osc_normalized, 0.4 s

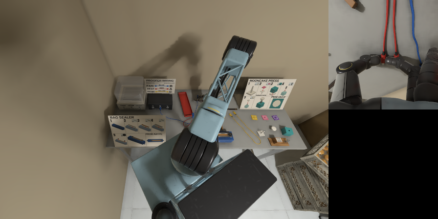R 412 -581 12, 8 -9 -99, 97 23 5, 10, tips 0 -19 158, 30 120 161, 0 15 160, -30 119 162. Base. Head -32 57. Camera 0 166 1094, 46 -28 -84, -52 -85 0

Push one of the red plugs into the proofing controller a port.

[-0.040, -0.010, -0.009, 0.000, 0.000, 0.000, 0.88, 0.000, 0.000, 0.000, 0.000, 0.000, 0.000, 0.000, 0.003, -0.004, 0.000, 0.000, 0.000, 0.000, 0.000, 0.000, 0.000, 0.000]
